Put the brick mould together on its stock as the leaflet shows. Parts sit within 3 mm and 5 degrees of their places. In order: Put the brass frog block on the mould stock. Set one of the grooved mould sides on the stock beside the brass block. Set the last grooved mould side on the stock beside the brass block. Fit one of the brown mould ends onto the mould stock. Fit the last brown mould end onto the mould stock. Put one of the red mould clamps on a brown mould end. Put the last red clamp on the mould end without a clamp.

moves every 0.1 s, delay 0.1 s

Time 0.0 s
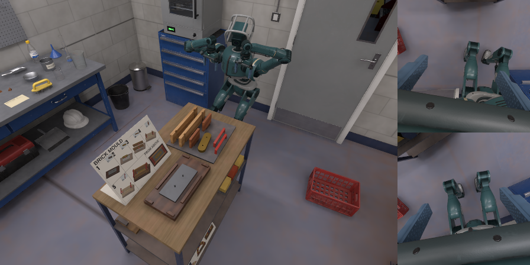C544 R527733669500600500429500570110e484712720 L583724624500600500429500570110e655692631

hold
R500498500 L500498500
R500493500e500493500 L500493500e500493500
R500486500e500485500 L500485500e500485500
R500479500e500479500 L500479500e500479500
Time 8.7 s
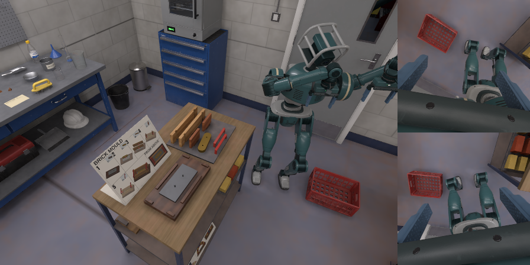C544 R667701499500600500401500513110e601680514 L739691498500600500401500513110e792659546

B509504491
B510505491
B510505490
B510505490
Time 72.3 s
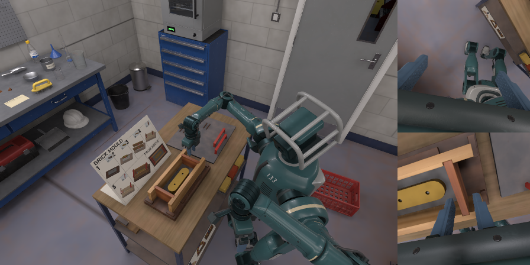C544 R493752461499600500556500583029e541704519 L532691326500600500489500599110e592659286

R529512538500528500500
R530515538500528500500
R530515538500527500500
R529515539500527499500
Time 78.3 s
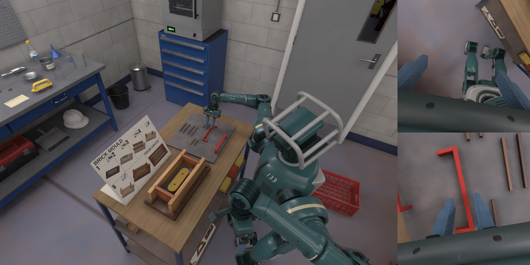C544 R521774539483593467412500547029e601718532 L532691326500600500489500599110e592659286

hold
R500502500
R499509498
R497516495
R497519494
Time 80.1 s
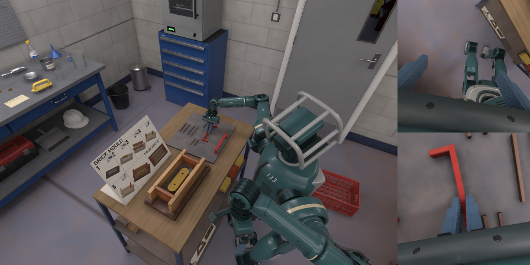C544 R519785536482593467411499546009e599717532 L532691326500600500489500599110e592659286

hold
R500492500
R500478500e504504499
R499465497500494500500
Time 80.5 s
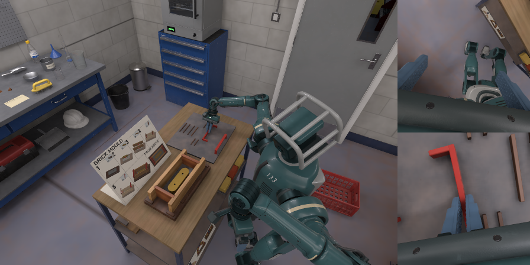C544 R519784536482593467411499546008e600717532 L532691326500600500489500599110e592659286

R496455493499485500500
R493457489500478499500
R490466485500474500500
R488476482500472500500
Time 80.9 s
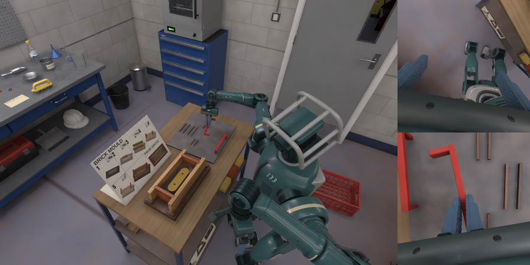C544 R518766532491593465403500525008e597716533 L532691326500600500489500599110e592659286

R487484482500473501500
R487489482500473503500
R486493481499473506500
R486494481497474509500
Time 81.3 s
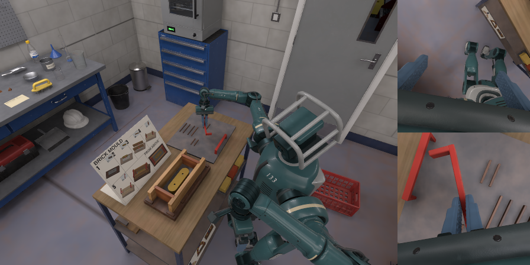C544 R512760525502593463401496484008e586714534 L532691326500600500489500599110e592659286

R487494481496476511500
R489495481494477513500
R490495479492478514500
R491495479490479515500
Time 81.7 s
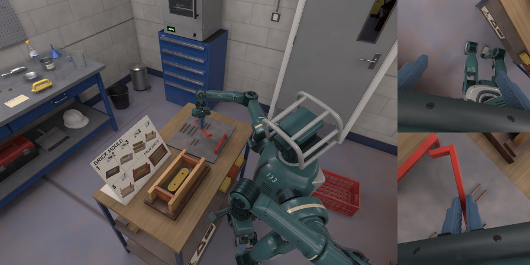C544 R507758518502591459413481455008e581713533 L532691326500600500489500599110e592659286

R491495478489480516500
R492494478487482516500
R494493477485483515500
R495492477483485515500
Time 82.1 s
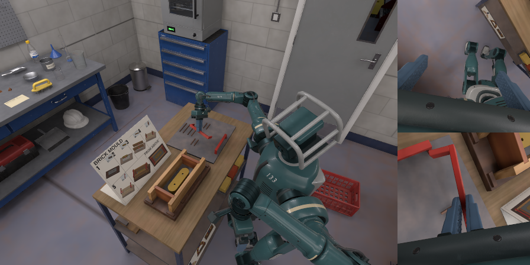C544 R503756507495581442439452437008e581713533 L532691326500600500489500599110e592659286

R496491475481487515500
R497490474480489515500
R498490474479491514500e501504499
R499490473477494514500e502504499
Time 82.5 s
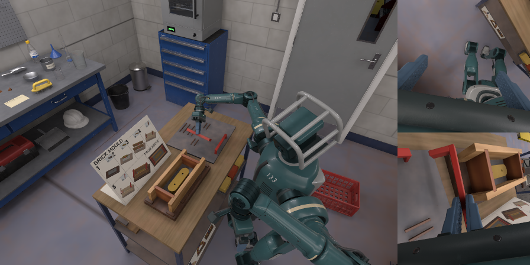C544 R502752496492561421464424445008e581713533 L532691326500600500489500599110e592659286

R499489472476497515500e504503499
R499489471476499515500e503503499
R498491469476500514500
R494494465477500513500
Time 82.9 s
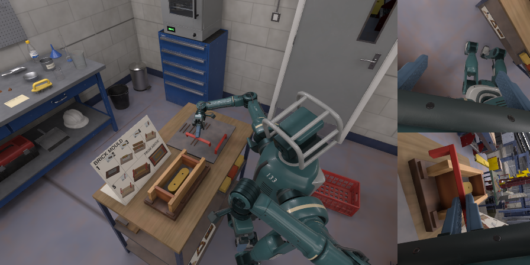C544 R501748484486528405485405474008e581715533 L532691326500600500489500599110e592659286

R489498459479500512500
R486503460485500509500
R485507467492500504500
R489507479
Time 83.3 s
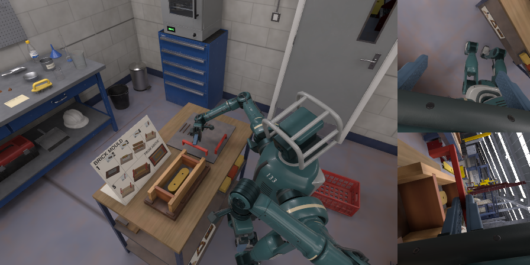C544 R497748470484502401499400498008e573714532 L532691326500600500489500599110e592659286

R495504491
hold
hold
hold
hold
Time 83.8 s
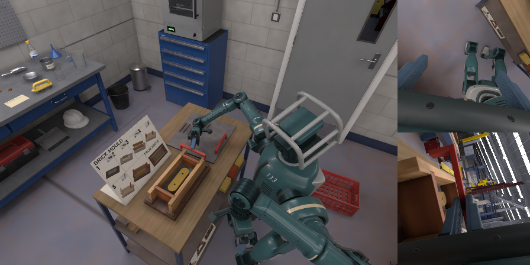C544 R494750464484500401499400500008e567714531 L532691326500600500489500599110e592659286

R501503500500500501500
R501507500
R500509500
R500508499
R500509499
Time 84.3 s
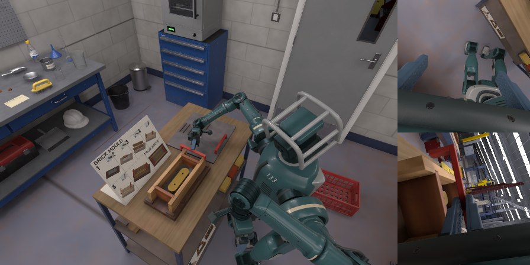C544 R494752465484500401500400500008e566714531 L532691326500600500489500599110e592659286

R500510500
R500512501
R501513500
R500511500
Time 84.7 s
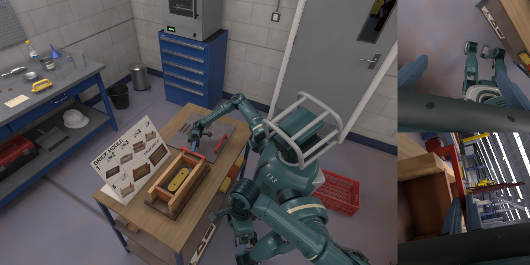C544 R494756464484500401500400500008e564715530 L532691326500600500489500599110e592659286

R500508500
R500505500
R500503500
R500501500
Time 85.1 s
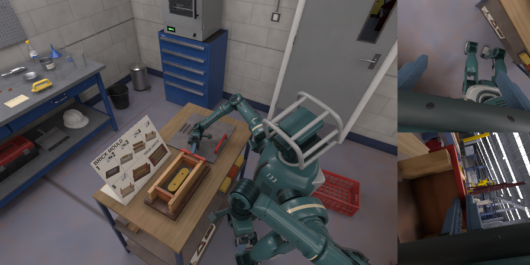C544 R494761464484500401500400500008e562715530 L532691326500600500489500599110e592659286

hold
hold
R500501500500500500531
hold
hold
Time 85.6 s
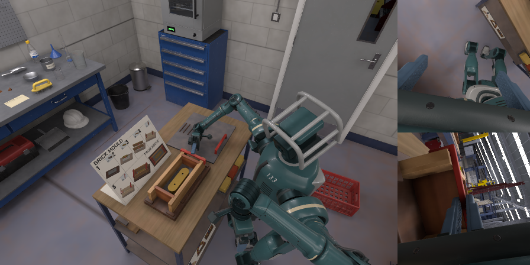C544 R494761464484499401500400501014e562716530 L532691326500600500489500599110e592659286

hold
hold
hold
R502499508
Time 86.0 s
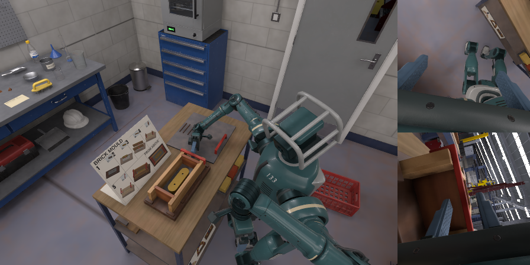C544 R494761464484499401500400501039e561716530 L532691326500600500489500599110e592659286

R504499522
R505493532504500500500
R505482533511499498500
R505475526518499497500
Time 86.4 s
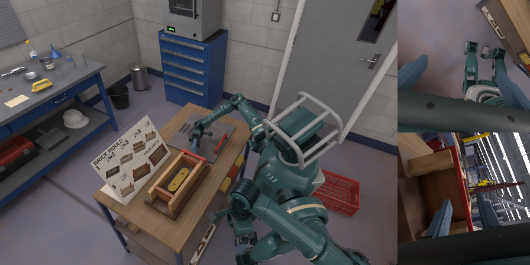C544 R496760472484502401500400498039e565715531 L532691326500600500489500599110e592659286

R504478518524500496500
R505484513527500496500
R509489512527498496500
R512494512527496496500
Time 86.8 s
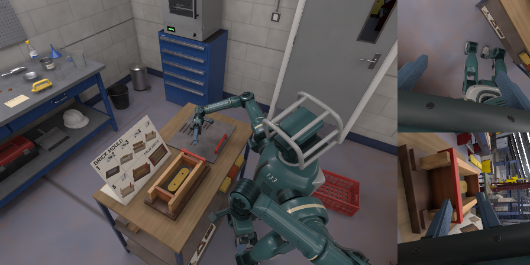C544 R497752480485529405496404472039e578714533 L533691326500600500489500599110e592659286

R515498513527494497500
R516501513526492498500
R517503512525490498500
R517504512525489499500
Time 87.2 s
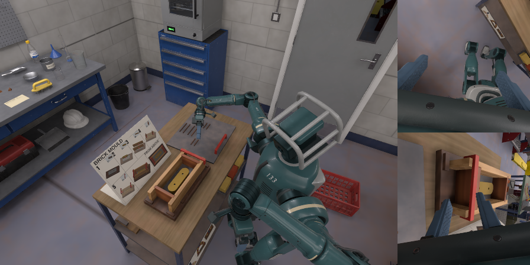C544 R504750486494567426496425433039e582714533 L532691326500600500489500599110e592659286

R517504512525487500500
R517504512524486502500
R516505512523485503500
R516505513522483504500
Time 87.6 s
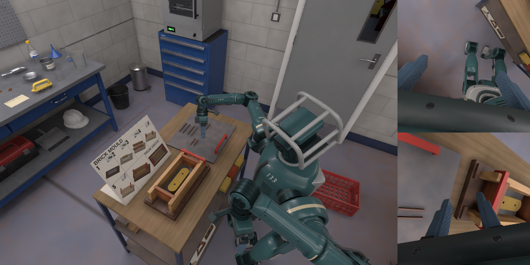C544 R511751491504589454510454412039e581713533 L532691326500600500489500599110e592659286

R516506512520482504500
R517506511518481505500
R518506511516479506500
R519506511513477506500
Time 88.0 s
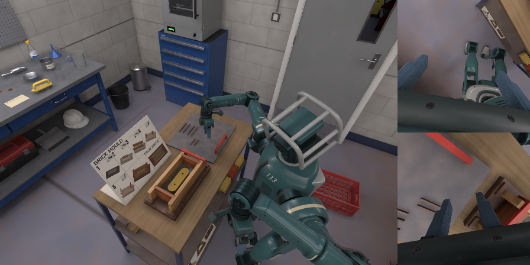C544 R517753496506598481532480407039e583713534 L532691326500600500489500599110e592659286

R520506511509475505500
R522507511505474504500
R526509511502473502500e534510496
R529515511500474500500e537512494
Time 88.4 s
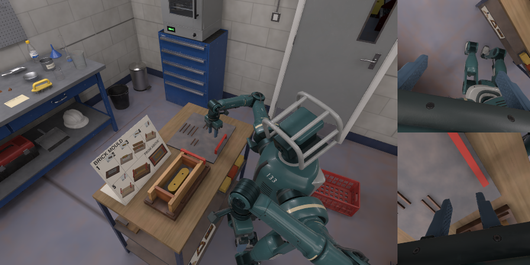C544 R526756501500600499567500426039e593715533 L532691326500600500489500599110e592659286

R530524511500477499500e541510492
R525530509500483500500e534505490
R514530505e520501493
R505523502500498500500e507500497
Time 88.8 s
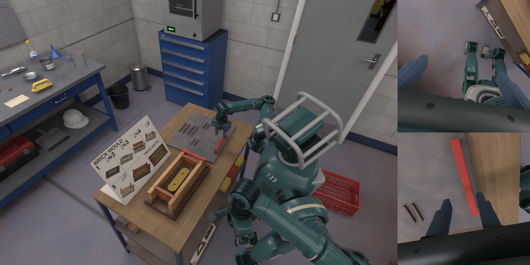C544 R538765506500600500587500451039e609719530 L533691326500600500489500599110e592659286

R501511500
hold
hold
hold
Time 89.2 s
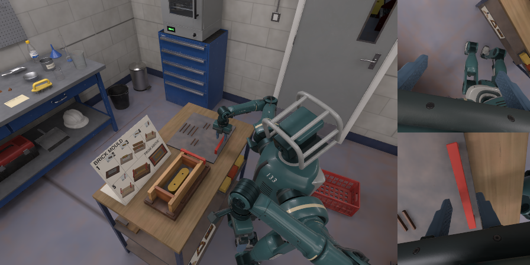C544 R539771506500600500588500453039e611719529 L532691326500600500489500599110e592659286

R500510500
R501519499500500499500
R501519499
R500513500
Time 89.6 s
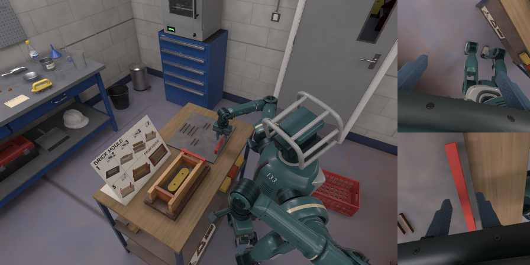C544 R539774506500600500588500453039e611718529 L532691326500600500489500599110e592659286

hold
hold
R500500500
hold
R500500500500500500460
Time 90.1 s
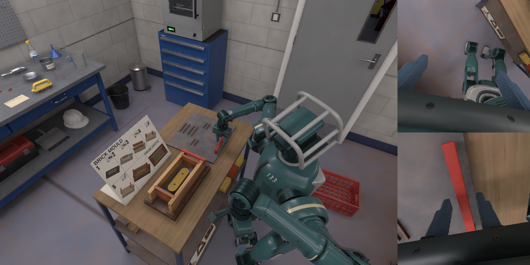C544 R539779506501600500588499453039e610718530 L532691326500600500489500599110e592659286

hold
hold
hold
hold
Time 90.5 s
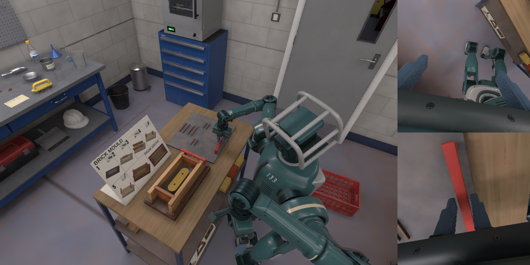C544 R539779506501600500588499453023e610718530 L532691326500600500489500599110e592659286

hold
R500498500
R500485500
R499469500500499501500e501504499
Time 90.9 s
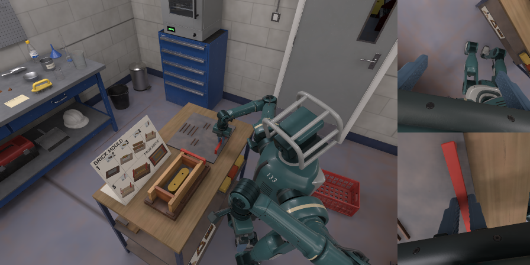C544 R539779506501600500588499453015e610718530 L532691326500600500489500599110e592659286

R495455496500498501500e494505502
R491449490500496500500e480502506
R484451480500492500500
R478457470500488500500
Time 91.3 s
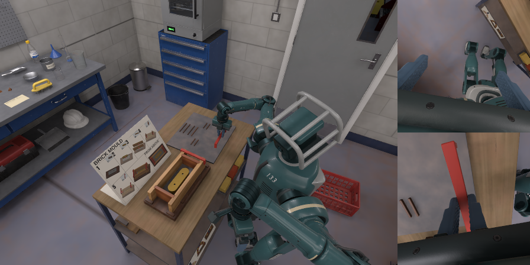C544 R537759503500600500590500457015e607719530 L533691326500600500489500599110e592659286

R473467462500485500500
R470478459500484500500
R466488457500483500500
R464495456499482500500
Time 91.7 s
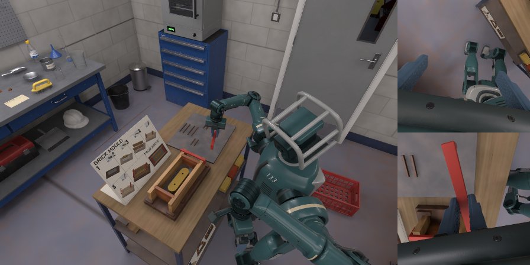C544 R525747487500600500597500477015e584713534 L532691326500600500489500599110e592659286

R464500455499482500500
R465502455500482500500
R466502456500482501500e445486476
R465500456500482501500e449486473
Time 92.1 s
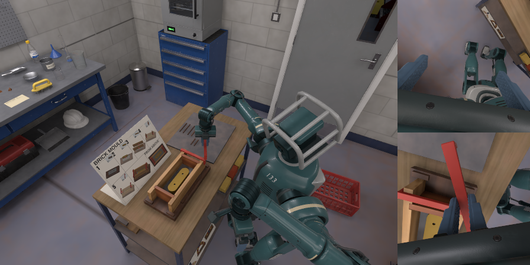C544 R512747471501600500600499500015e558707528 L532691326500600500489500599110e592659286

R465499457500482501500
R465500456499482500500
R464501456499482501500
R463501455500481501500
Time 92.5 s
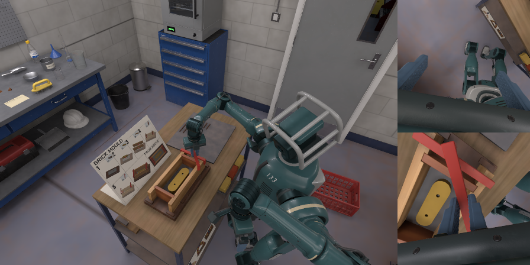C544 R497747452501600500596499527015e537703515 L532691326500600500489500599110e592659286

R463500455500481501500
R464500456500482501500
R464500457500482501500e473495454
R464500458500482501500
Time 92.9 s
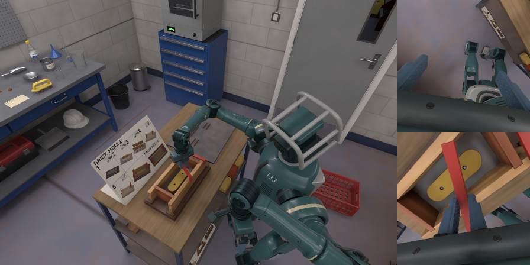C544 R481748431501600500584499554015e521702497 L532691326500600500489500599110e592659286

R464500457499482501500
R466501457500482501500
R466501458500482501500
R467502460500482501500
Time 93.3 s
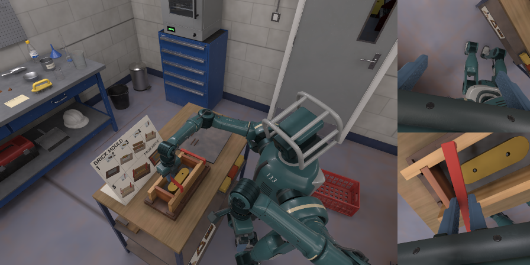C544 R466748412501600500567499575015e512701475 L532691326500600500489500599110e592659286

R472505468500486501500
R480508478500490501500
R488505490500495501500
R495501498500498501500
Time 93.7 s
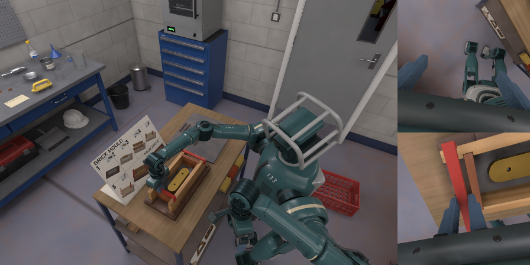C544 R456751399501600500552499586015e509702453 L532691326500600500489500599110e592659286

hold
R499499502
R499500501
R500502501
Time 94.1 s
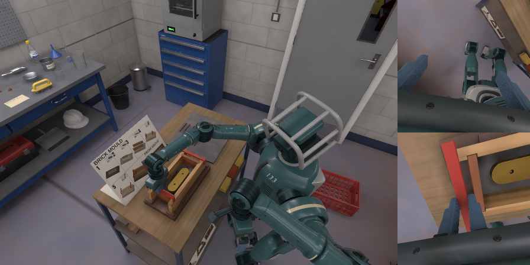C544 R456751399500600500551500586015e509703452 L532691326500600500489500599110e592659286

R500505501
R500507502
R500508501
R500510500
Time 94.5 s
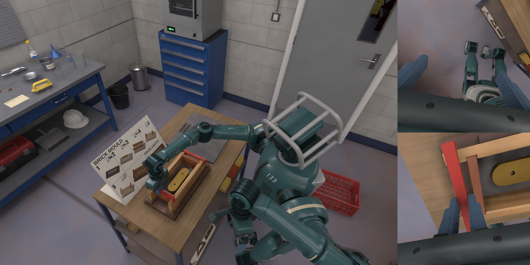C544 R456754400500600500551500586015e509704452 L532691326500600500489500599110e592659286

R500511499
R500513500
R500513500
R500511500
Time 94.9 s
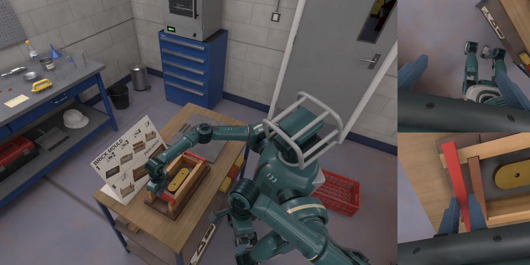C544 R456759399500600500551500586015e509706453 L532691326500600500489500599110e592659286

R500508501
R500504501
hold
hold
R500499500
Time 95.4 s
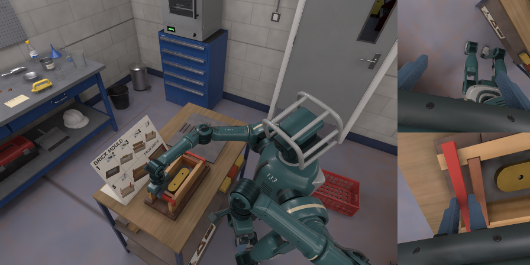C544 R456762400500600500551500586015e509708453 L532691326500600500489500599110e592659286

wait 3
R500500500500500500540
R500500500500500500540
R500500500500500500540
R500500500500500500540
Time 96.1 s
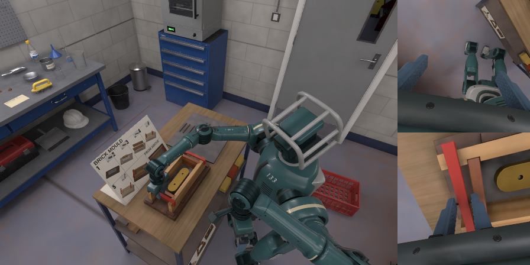C544 R456762400500600500551500586029e509708453 L532691326500600500489500599110e592659286

R500500500500500500540
R500500500500500500538
hold
hold
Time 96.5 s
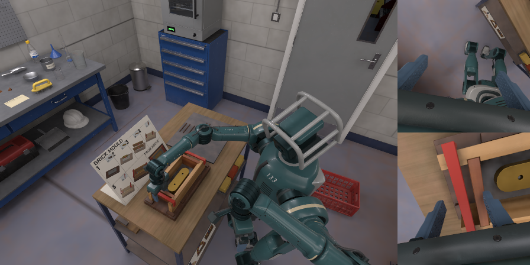C544 R456762400500600500551500586065e509708453 L532691326500600500489500599110e592659286

hold
hold
R500499500
R502488501
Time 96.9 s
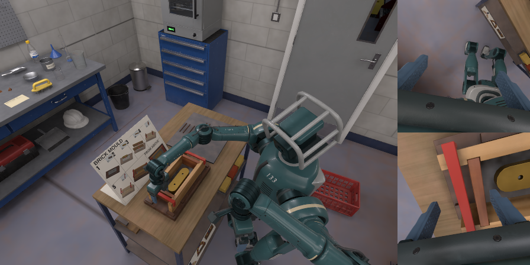C544 R456762400500600500551500586080e509708453 L532691326500600500489500599110e592659286

R504474503
R514464510499500499500
R525462519
R532463525500500500500
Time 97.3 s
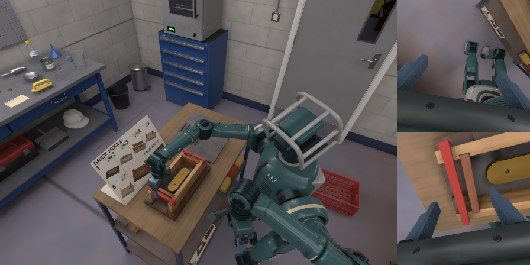C544 R460750402500600500551500586080e509703457 L532691326500600500489500599110e592659286

R535464526
R531470523
R525478519
R515488512
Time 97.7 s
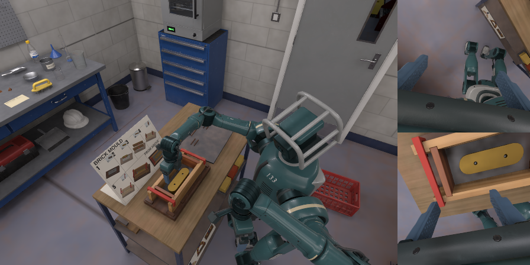C544 R473737412499600500551501586080e512697474 L533691326500600500489500599110e592659286

R506495505
hold
hold
hold
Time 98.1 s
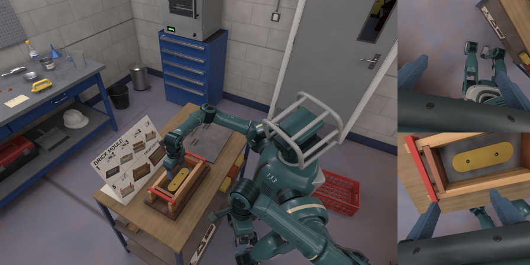C544 R475734415500600500551500586080e514695478 L532691326500600500489500599110e592659286

hold
hold
hold
hold
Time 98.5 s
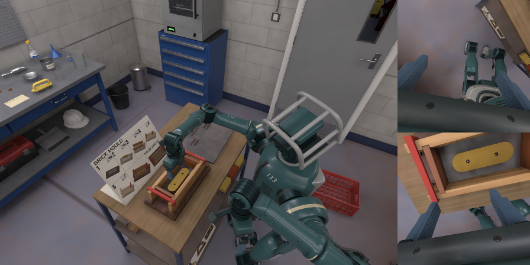C544 R475735415500600500551500586080e513695478 L532691326500600500489500599110e592659286

hold
hold
hold
hold
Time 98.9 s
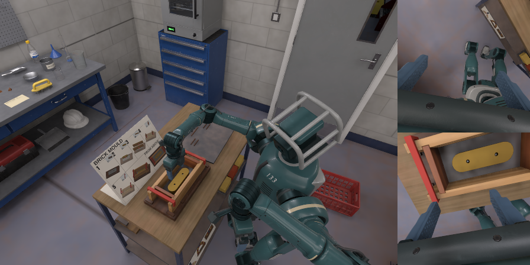C544 R475735415500600500551500586080e513695478 L532691326500600500489500599110e592659286

done
